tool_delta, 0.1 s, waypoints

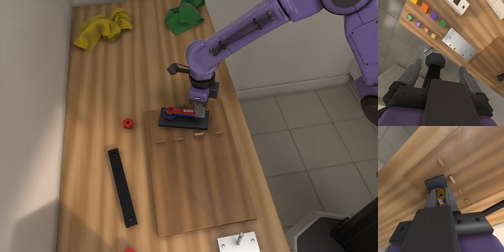R 20 745 575, 0 100 0, -26 0 -96, 24. L 204 502 -15, 0 100 0, -59 0 81, 94. Base. Camera 848, -2 82 57, 100 2 0

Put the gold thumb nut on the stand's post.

R501485499500500489477 L501499501 B500500499
